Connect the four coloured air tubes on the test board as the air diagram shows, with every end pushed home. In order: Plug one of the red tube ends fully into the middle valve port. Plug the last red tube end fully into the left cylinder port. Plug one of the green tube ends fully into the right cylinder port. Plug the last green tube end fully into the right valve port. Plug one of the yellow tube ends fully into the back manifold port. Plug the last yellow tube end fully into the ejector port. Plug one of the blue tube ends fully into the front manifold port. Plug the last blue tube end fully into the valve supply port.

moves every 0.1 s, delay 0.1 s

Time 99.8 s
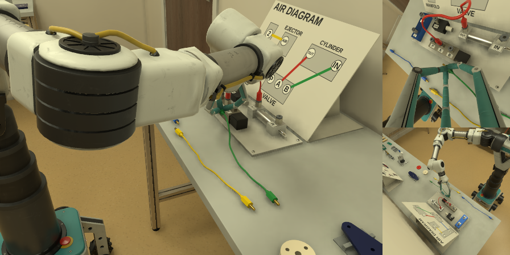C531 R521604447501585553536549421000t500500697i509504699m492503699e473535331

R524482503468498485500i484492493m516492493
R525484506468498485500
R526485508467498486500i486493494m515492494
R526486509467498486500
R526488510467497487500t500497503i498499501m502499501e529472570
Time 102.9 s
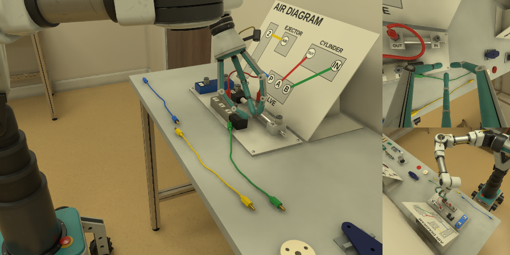C531 R537599433533587463469473409024t500482700i516509699m484510700e497519374

R486501495524538493500e492509470
R486501494524538494500
R486502494523539496500
R486501495522539497500
R486502495521540499500
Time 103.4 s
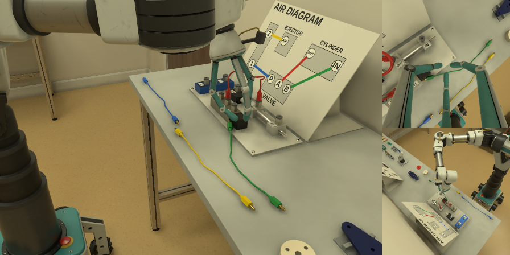C531 R531601432525594477428502430024t500482700i516509699m484510700e494522364

R487503496520541500500
R488505497520541501500
R489510498518540502500
R491519500516536503500e490512481
R493527501513531503500
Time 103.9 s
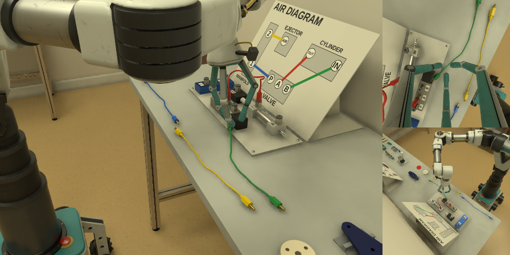C531 R526604431516598492403514482024t500482700i516509699m484510700e490527353

R495531501509522502500
R497531501506513502500
R498526500503506501500
R499521500
R498513500
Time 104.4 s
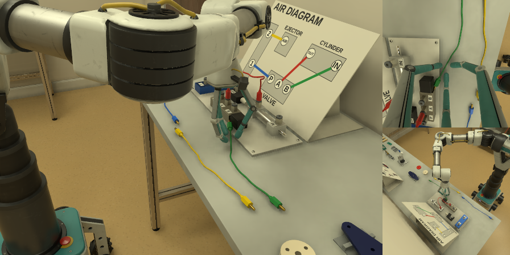C531 R524617432512599500401512509024t500482700i516509699m484510700e488533350

hold
hold
hold
R500501501t500505500i496498500m504498500
R501502502
Rt500505500m504498500
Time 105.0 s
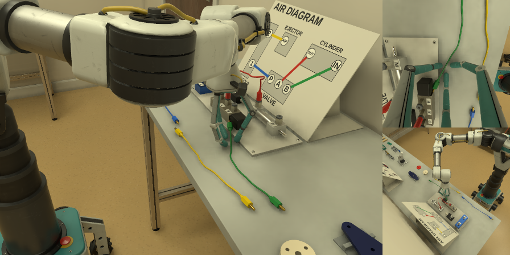C531 R524619432512599500401512509019t500485699i515508699m486508699e488533350

R501501501t500505500i497499500m503498500
Rt500505500i497499501m503498501
R500500499t500505500i497499501m503498501
R497497495t500505500i497498501m503498501
R494494491499499500500t500505500i496498500m504497500
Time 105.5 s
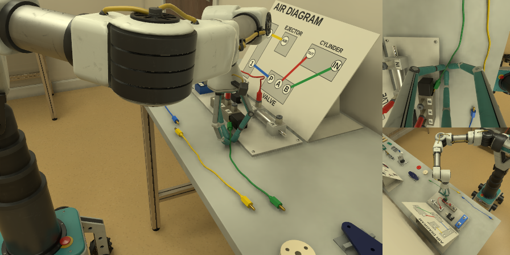C531 R525619433512599500401512509009t500492700i511506699m490506699e488533350

R491492488499493502500t500506500i495497500m505497500
R490491488499487504500t500507499i494496499m506496499
R490493490499481505500t500508499i494496499m507496499
R491496492499478506500t500504498i493495498m503498498
R491499493499476507500t500507497i493495497m507495497
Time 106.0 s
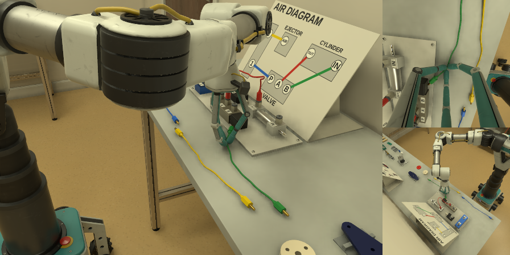C531 R522617428508600500400508498005t500495701i509506701m491506701e486533346

R491500494499477507500t500513495i486491494m514491494
R491503494500482505500t500518493i480488491m520488491
R490505495500489503500t500519492i479487489m522487490
R492505497
R495503499500498501500i479487490
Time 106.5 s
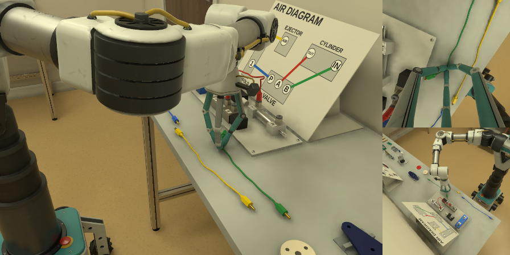C531 R518618426500600500405500470002t500496700i508506701m492505700e484533344

hold
hold
hold
hold
hold
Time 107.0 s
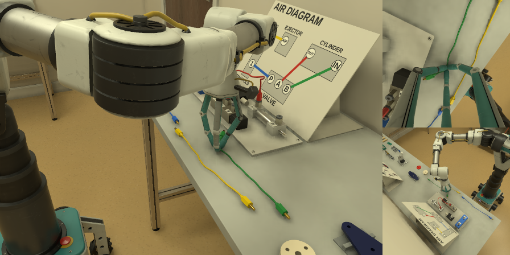C531 R517619425499600500405500468002t500496700i507506701m492505700e484534344

R498497501500492500500
R497496502500485500500
R496494504500480500500e500495499
R496494504500478500500
R496496504500477500500
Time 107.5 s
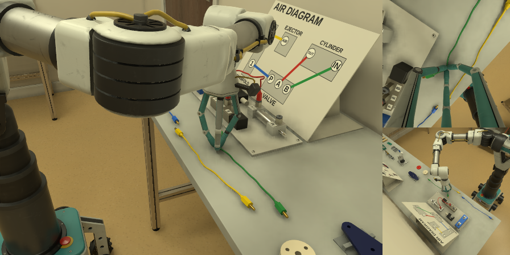C531 R517617426499600500413500451002t500496700i507506701m492505700e484533344

R496500504500477500500
R496502504500477500500
R496503504500478500500
R497502503500484500500
hold
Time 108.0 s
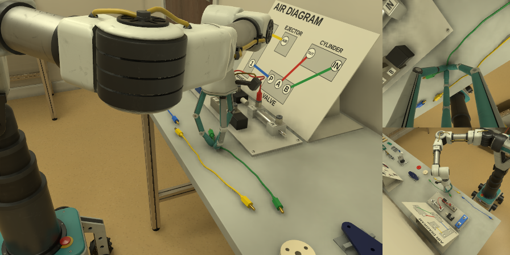C531 R516618427499600500430499428002t500496700i507506701m492505700e485533345

R498500501
hold
hold
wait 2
Rt500514494i483488492m518489492
Rt500501497i495495495m506496496
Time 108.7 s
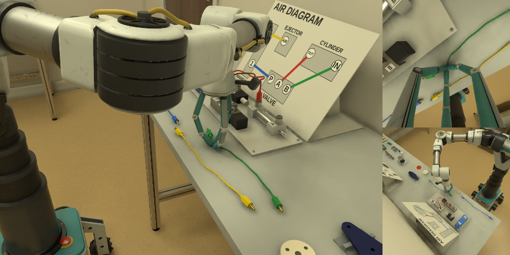C531 R516619427499600500434499425002t500496700i507506701m492505700e485533345

Rt500487499i508503498m493504499
Rt500482500i512506500m488507500
Rt500482501i513507501m487508501
Rt500493500i507504500m493504500
Ri502501500m499501500
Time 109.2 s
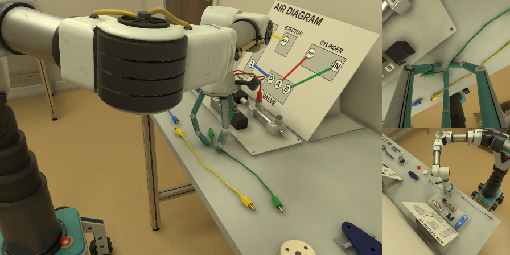C531 R515619427499600500434499425030t500477700i518511700m481511700e485533345

Rt500502500
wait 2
R499495501
R499489501
R499483501501498500500
R499480502502496500500
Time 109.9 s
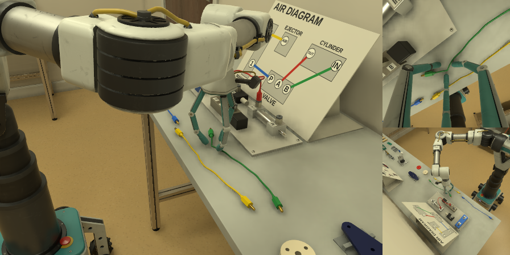C531 R516616427499600500434499425033t500477700i520512700m480512700e485532345

R499479503504492501500
R498478505507489502500
R498481505507489502500
R498487503505492502500
hold
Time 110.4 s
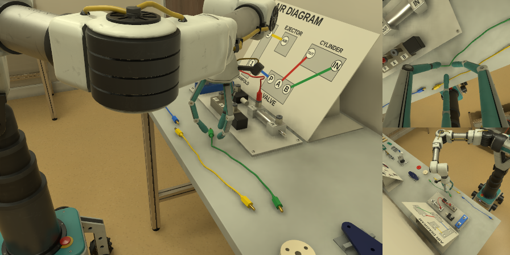C531 R515609429497600507443504418033t500477700i520512700m480512700e484531343

R499497501
hold
hold
R498499502506494499500t500501500i498499500m502499500
R497501503513489497500t500504499i495497499m505497499
R497502502518485496500t500501500i499499500m501499500
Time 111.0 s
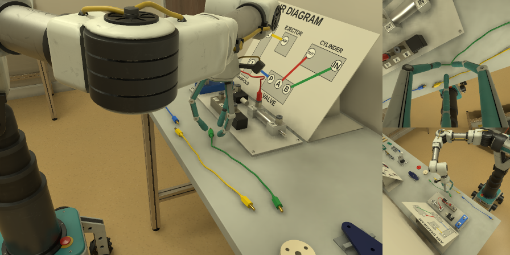C531 R515609430495599511447507415031t500478699i519511699m481511699e481532340

R497503502521483495500
R497503502521483494500
R496503503522483493500
R496503503521483492500
R496504503521484492500
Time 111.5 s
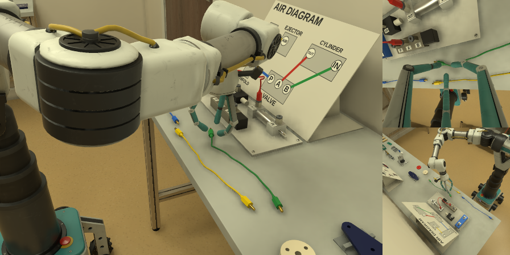C531 R515610432497594535467532411029t500479699i518510699m482510699e473534330

R497504504521484491500
R498504504522485490500
R498504504522486488500
R498505503520487488500
R498504502514491491500
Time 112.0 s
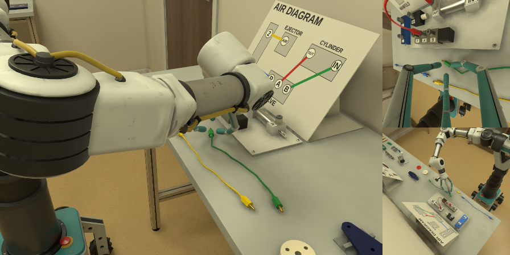C531 R514611436497578562495562422029t500479699i518510699m482510699e461537320

hold
hold
R499499501
hold
hold
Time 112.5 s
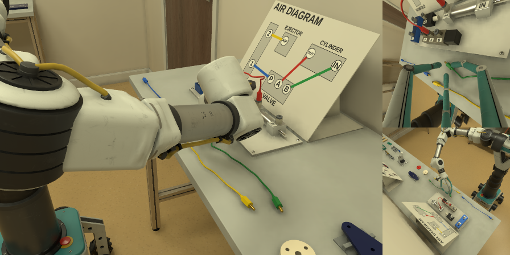C531 R514612437498572569504569428029t500479699i518510699m482510699e460537319

R499503506498500500500
R500508510495499499500
R500512512493499499500
R501513511494499499500
R500512507496500500500
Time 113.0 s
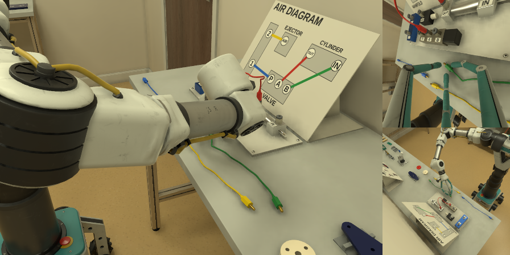C531 R514616440498576565505565424029t500479699i518510699m482510699e464539322

R499510504
hold
R498503501499500500500
hold
Ri500502501m499502501
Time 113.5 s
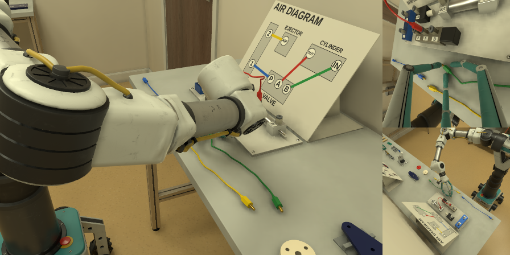C531 R515618440498577564505564423027t500479699i518508699m482508699e465540324

Ri500503501m499503501
Ri500504501m499504501
Rt500505500i496500501m504500501
hold
Rt500505500i495500500m504500500
Rt500505500i495499500m505499500
Rt500505500i495499500
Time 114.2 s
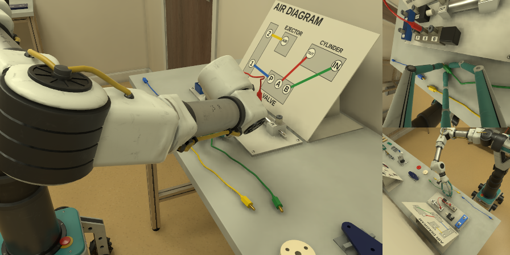C531 R514618440497577564505564423017t500485699i513506699m486506699e465540324

Rt500505500i500502500m500502500
Rt500501500i498501500m501501500
Rt500505498i492497497m508497497
Rt500506498i489495497m511496497
Rt500506498m511496497
Rt500506498i489496497
hold
R498499500t500504498i490498496m509498497
R498497500i490498497
R498493501
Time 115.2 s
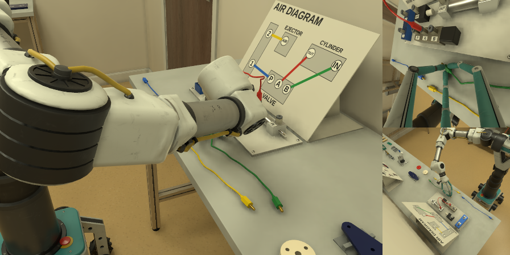C531 R514618440497577564505564423009t500491698i511504699m488504699e465540324

R499488501
R499484501t500502500i493498498m507498498
R499480502t500502500i492498497m508498498
R499482502t500503499i491497496m509497497
R499487501t500503499i489496496m511496496
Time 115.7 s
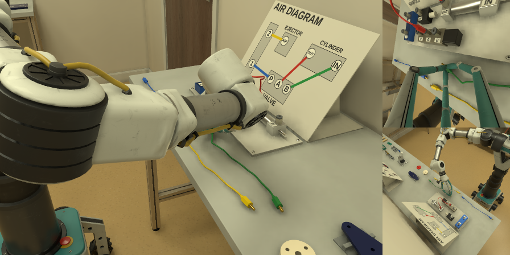C531 R514614441497577564505564423004t500495697i509503699m490503698e465538323

Rt500504498i488495495m512496495
R499497501i486495495m514495495
Rt500505498i485494494m515495494
Ri484494494m516494494
hold
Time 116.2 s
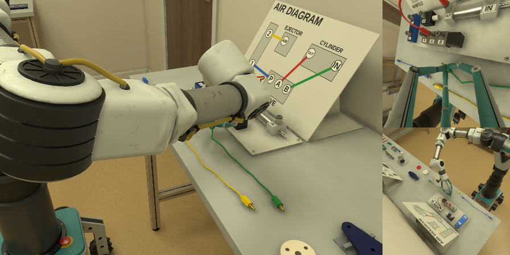C531 R514612441497577563504564423002t500496696i509502698m491503698e465538323

R501493501497498496500
R506485501492495489500m516495494e506491504
R512480502486491482500
R517480503482489478500
R519482504479488476500
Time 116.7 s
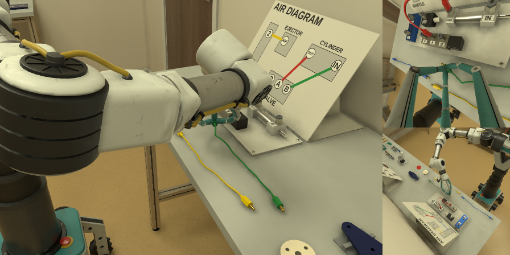C531 R517608440503583556517555418002t500496696i509502698m491502698e468535326

R521483504477487476500
R520484505476486476500
R520486506475486477500i484495493
R520487506475486478500m516496494
R521487506474486479500i483495493
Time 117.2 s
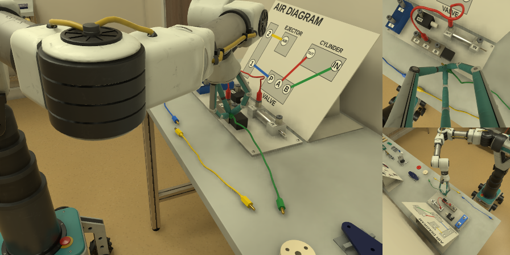C531 R528603440524592531546517413002t500496696i509502698m491502698e479531336

R522487506473486480500e527485537
R522488506472486481500t500505498i485494493m515494494
R522489506471486482500
R521490506470487483500
R521491506470487485500i485494494
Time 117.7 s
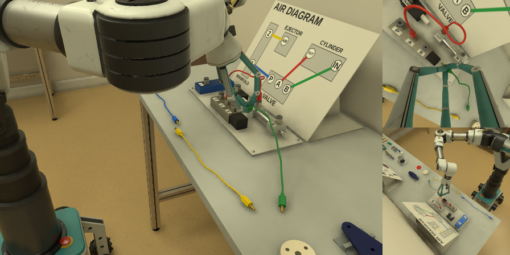C531 R539598440545589503561471426002t500496696i509502698m491502698e490526353

R520490506469488486500m515495494
R521490506469488487500
R521491507468488487500
R522495508469490489500
R523500510472491491500
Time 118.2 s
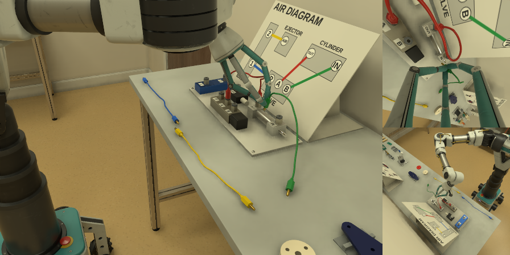C531 R548594441561576479563437455002t500497696i509502698m491502698e496522369

R519507509479494493500
R512514506
R505514502
R501509501
hold
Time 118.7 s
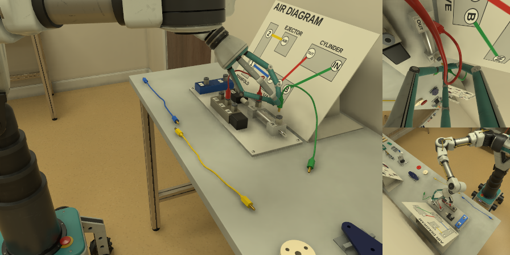C531 R556597443570563465560422479002t500497696i509502698m491502698e499522383

R498500501
hold
hold
hold
hold
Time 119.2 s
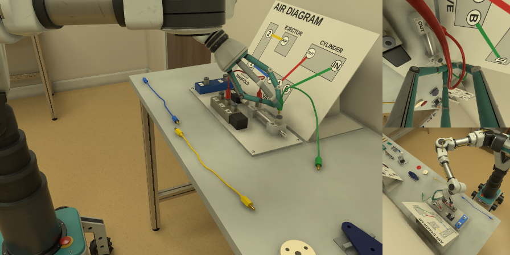C531 R556598443570563466559422479002t500497696i509502698m491502698e499522383

hold
R500501501500500498500
R501504502501500497500
R501507503
R501508503
R500508501
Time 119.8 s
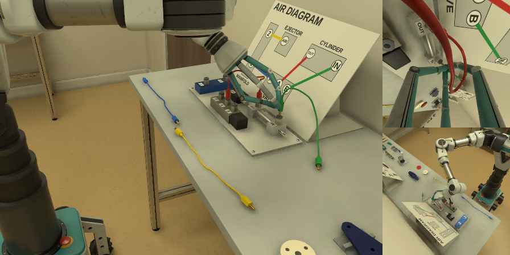C531 R556599443571561466558421479002t500497696i509502698m490502698e499523384

R499507500
R499505500
hold
hold
Rt500505499i483493493m516493494
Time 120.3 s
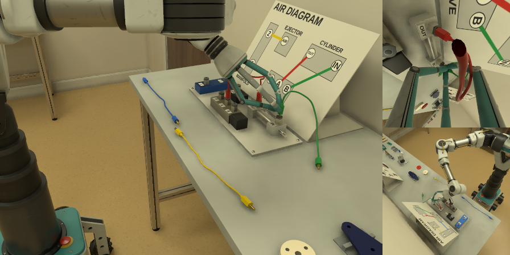C531 R557602444572561466557421479002t500498695i509503699m491503698e500525385

hold
hold
hold
hold
Rt500504499
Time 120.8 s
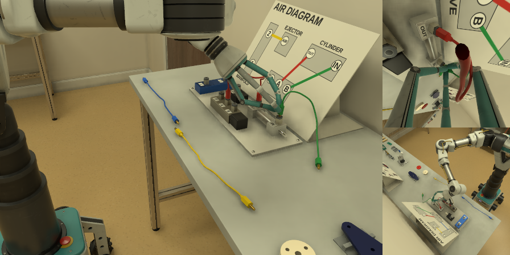C531 R557602444572561466557421479001t500498696i509503699m491504699e500525385

R500498500500500502500t500497501i491497496m509497496
R502496499502498510500t500486503i503504500m497503500
R504494498505496520500t500481504i509507501m491507501
R506492496507494527500t500485502i511508501m490507501
R506491496508493530500m493505501
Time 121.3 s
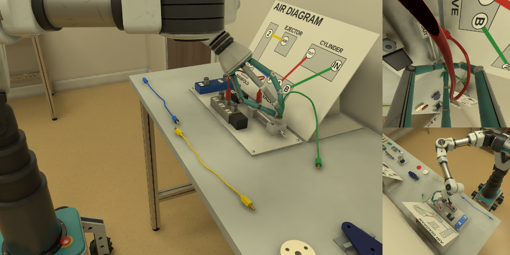C531 R557602443564571469568430478022t500482699i515508699m485508699e499524382

R507492497509492531500i502502500m498502500
R507492497510492531500
R508492497511491531500i499499500
R508493497512491530500m500499500
R509494497513491529500
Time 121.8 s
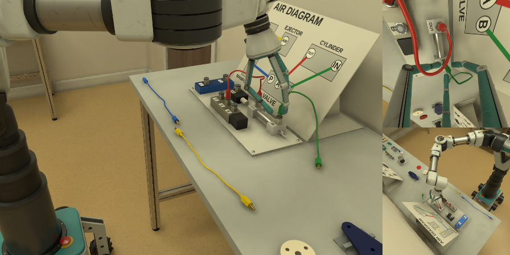C531 R558601443525596487594472481031t500478699i519511699m481511699e497524373

R508496497513491528500
R505497497509493520500
hold
hold
hold
